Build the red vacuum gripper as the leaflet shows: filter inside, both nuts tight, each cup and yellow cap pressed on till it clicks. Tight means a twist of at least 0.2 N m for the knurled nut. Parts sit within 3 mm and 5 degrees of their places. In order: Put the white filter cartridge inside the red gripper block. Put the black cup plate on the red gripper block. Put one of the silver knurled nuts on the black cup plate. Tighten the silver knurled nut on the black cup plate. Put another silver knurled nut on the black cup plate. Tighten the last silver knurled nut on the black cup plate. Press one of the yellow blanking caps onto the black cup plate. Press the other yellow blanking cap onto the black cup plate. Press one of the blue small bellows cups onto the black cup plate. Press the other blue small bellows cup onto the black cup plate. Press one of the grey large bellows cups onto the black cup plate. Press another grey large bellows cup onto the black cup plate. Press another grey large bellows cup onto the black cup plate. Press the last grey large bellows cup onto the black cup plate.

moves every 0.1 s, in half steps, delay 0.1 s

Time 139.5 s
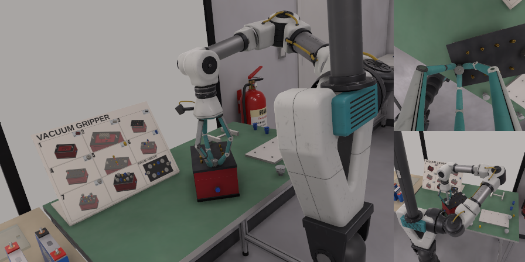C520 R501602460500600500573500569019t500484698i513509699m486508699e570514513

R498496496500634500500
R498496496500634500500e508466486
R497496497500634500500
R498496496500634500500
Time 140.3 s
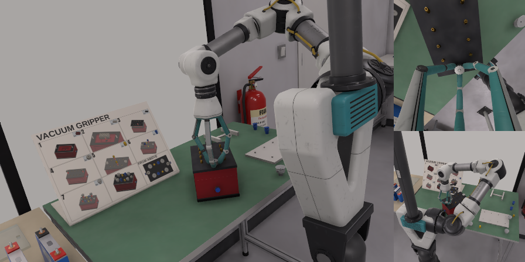C520 R501602459500600499572499430019t500484698i514508699m487509699e570502507

Ri473486488
R497496497500520500500
hold
hold
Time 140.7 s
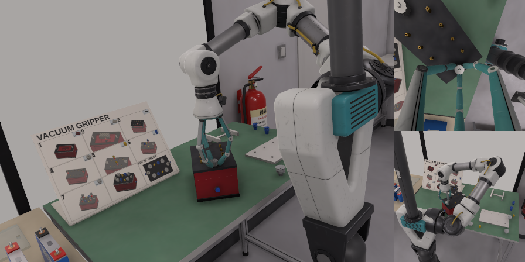C520 R501602459500600500538500408019t500484698i514508699m487508699e570499505

hold
Rt500509497i486493495m512491495
R498496499502494501500t500501500i500500501m500500501
R500496497502470501500t500499500i501500500m499500500
R500498497500440500500t500498500i501500500m499500500
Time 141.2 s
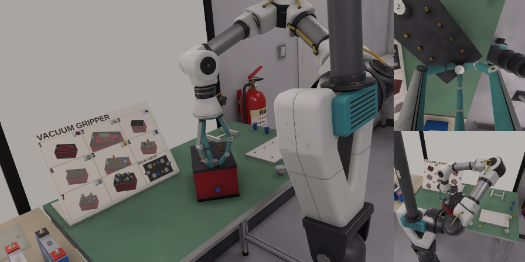C520 R500602460500600500539500408022t500483699i516509700m486510700e571499505

R500498497500410500500t500498500i501500499m498500499e505528519
R498498499500388500500t500498499i501501499m498501499
R500498497502374501500t500498500i502501499m497502500
R501500496500368500500t500499500
